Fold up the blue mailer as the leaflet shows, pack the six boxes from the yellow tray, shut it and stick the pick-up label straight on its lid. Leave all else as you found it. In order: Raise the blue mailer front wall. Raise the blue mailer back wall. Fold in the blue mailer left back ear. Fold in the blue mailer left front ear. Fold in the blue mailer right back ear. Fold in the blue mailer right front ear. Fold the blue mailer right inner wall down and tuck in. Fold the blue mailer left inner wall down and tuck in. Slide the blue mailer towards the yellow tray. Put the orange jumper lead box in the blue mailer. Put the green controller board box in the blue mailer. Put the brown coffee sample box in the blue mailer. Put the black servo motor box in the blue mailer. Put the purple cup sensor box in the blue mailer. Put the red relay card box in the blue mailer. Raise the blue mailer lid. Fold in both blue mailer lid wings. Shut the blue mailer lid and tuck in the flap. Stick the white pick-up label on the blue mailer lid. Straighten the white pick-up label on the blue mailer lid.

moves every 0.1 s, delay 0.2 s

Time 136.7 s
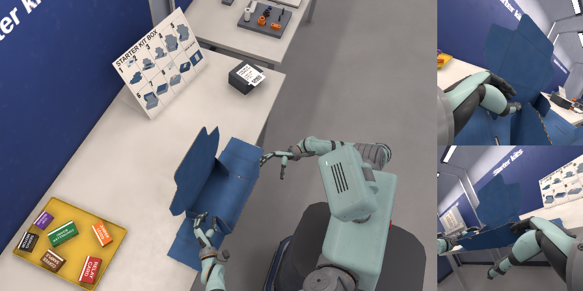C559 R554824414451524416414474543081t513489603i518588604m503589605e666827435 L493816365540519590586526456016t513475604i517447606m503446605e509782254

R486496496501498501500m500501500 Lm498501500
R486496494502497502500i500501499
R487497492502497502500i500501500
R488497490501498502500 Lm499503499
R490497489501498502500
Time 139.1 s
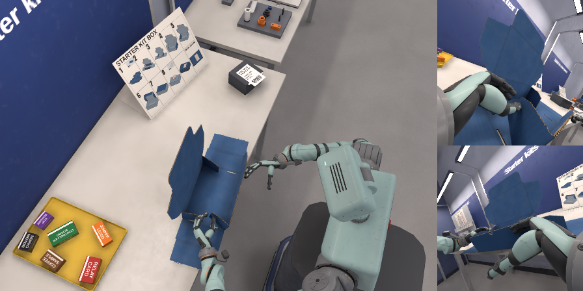C559 R541822402457524413412468535081t513489603i518589604m504589605e651831442 L493817365540519590586525456016t513475604i517447606m503447605e509782254

R511504518499498498500
R508503520499499498500
R505502521499499498500
R503502521499498498500
R502501522499498498500
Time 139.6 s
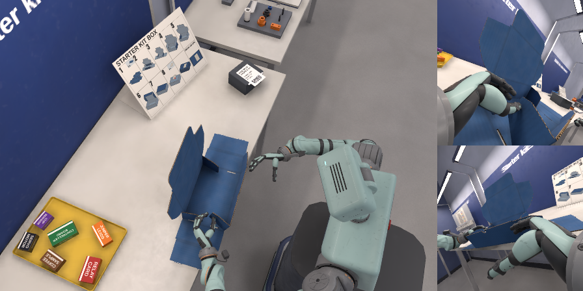C559 R547825412460524411410472533081t513489603i518589604m504589605e656829441 L493817365540519590586525456016t513475604i517447606m503447605e509782254

R501501521499499498500 Lm500500501
R501501518500499498500
R501500514
R501499509
R501499504
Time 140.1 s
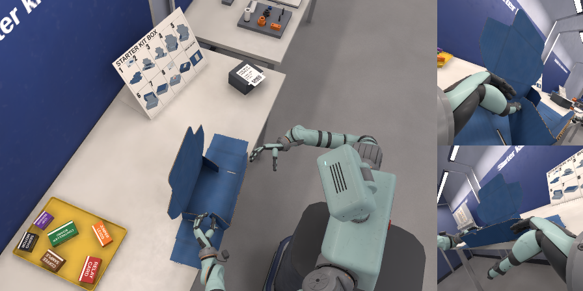C559 R549826424464524410408476531081t513489603i518589604m504589605e656827444 L493817365540519590586525456016t513475604i517447606m504446606e509782254

Lm499500499
hold
hold
L500497499500499498500
L499493498500499496500
L499489497499498495500
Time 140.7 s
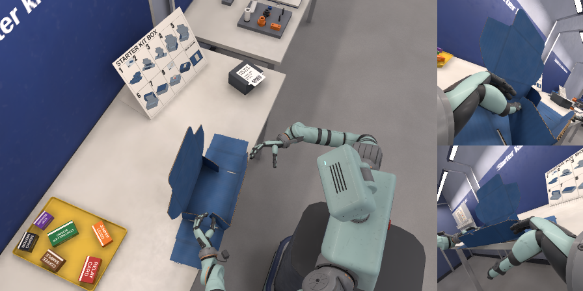C559 R549826426464524410408476531081t513489603i518589604m504589605e655826444 L493817365540519590586525456016t513475604i517447606m504447605e509782254

L500485496499497494500
L499483497499496492500e501487496
L499484499500496491500
L499489500500497493500m501500500
L500493500499498496500
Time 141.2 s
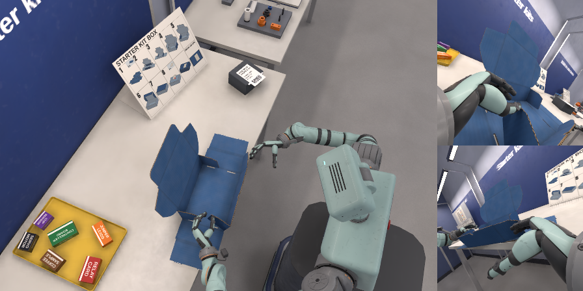C559 R549826426464524410408476531081t513489603i518589604m504589605e656826444 L491811364538516591590515460016t513475604i517447606m503447605e510778251

L501495500500499498500
L501497500
hold
hold
hold
